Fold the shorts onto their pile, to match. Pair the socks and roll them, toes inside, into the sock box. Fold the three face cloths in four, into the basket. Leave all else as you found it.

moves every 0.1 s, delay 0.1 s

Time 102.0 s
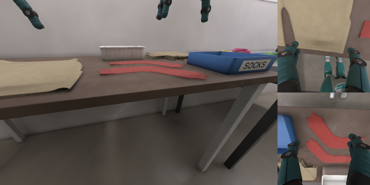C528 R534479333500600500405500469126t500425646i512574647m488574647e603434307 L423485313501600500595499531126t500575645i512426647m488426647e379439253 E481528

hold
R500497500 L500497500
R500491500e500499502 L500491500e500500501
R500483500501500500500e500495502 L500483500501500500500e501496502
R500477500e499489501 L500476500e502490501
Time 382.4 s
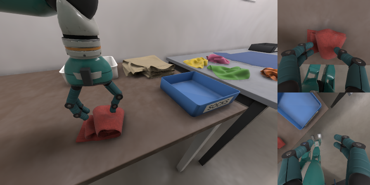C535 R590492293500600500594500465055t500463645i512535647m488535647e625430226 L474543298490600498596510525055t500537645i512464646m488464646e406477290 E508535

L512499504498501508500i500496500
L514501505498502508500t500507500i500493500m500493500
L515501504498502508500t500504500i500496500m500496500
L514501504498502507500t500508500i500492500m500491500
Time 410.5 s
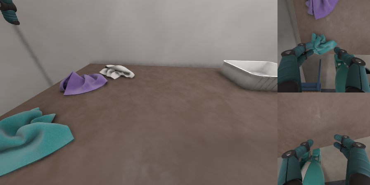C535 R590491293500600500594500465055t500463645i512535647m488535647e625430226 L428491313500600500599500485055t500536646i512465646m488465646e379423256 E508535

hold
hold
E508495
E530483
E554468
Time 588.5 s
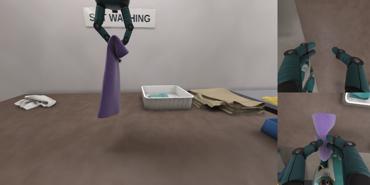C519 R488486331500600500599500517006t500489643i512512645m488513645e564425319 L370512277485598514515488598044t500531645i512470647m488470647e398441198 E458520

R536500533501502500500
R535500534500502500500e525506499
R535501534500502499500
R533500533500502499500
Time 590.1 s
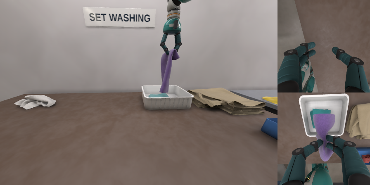C519 R546489389500600500600500505006t500489643i512512645m488513646e578438323 L370512277485598514515488598044t500531645i512470647m488470647e398440198 E458520

R514507512501501500500
R512509509
R512511508
R511513508
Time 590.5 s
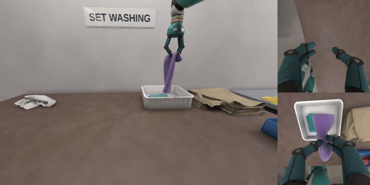C519 R553492394500600500600500504006t500489643i512512645m488513646e578441324 L370512277485598514515488598044t500531645i512470647m488470647e398440198 E458520

R509513507
R507512506
R507511505
R505508503
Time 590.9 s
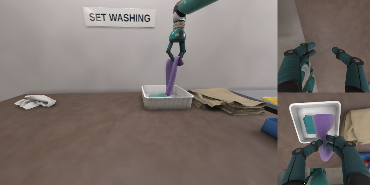C519 R556498397500600500600500504006t500489643i512512645m488513646e577444325 L370512277485598514515489598044t500531645i512470647m488470647e398440198 E458520

R503505502
hold
hold
hold
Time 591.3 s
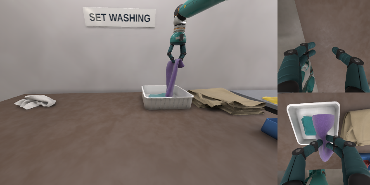C519 R557500398500600500600500504006t500489643i512512645m488513646e577444325 L370512277485598514515488598044t500531645i512470647m488470647e398440198 E458520

hold
hold
R500501500
R500505500
R500510500
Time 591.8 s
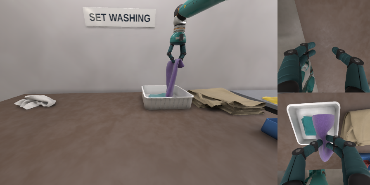C519 R557500398500600500600500504006t500489643i512512645m488513646e577444325 L370512277485598514515488598044t500531645i512470647m488470647e398440198 E458520

R500515500
R500517499
R498515499
R495512500
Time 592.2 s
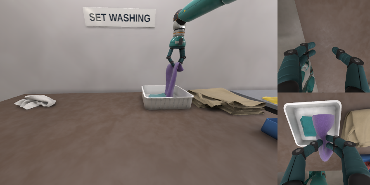C519 R557506398500600500600499504006t500489643i512512645m488513646e579446326 L370512277485598514515489598044t500531645i512470647m488470647e398440198 E458520

R492511500
R490511499
R487512499
R485514500
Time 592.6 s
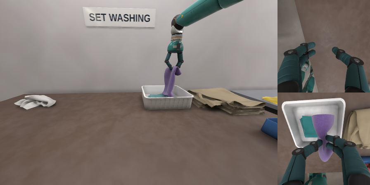C519 R554511397500600500600500504006t500489643i512512645m488513646e577448326 L370512277485598514515489598044t500531645i512470647m488470647e398440198 E458520

R484515499
R483515499
R482515499
R482516499
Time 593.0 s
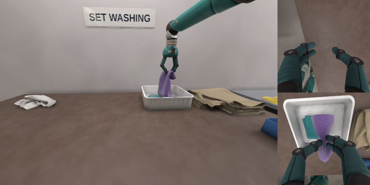C519 R547518397501600500600499504006t500489643i512512645m488513646e573451328 L370512277485598514515489598044t500531645i512470647m488470647e398440198 E458520

R483515499
R482515499
R483515499
R483515499
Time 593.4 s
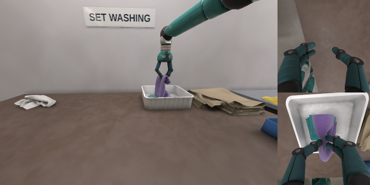C519 R539525397501600501600499504006t500489643i512512645m488513646e568454329 L370512277485598514515489598044t500531645i512470647m488470647e398440198 E458520

R484516500
R484517500
R484516499e484508502
R484516499e484509502
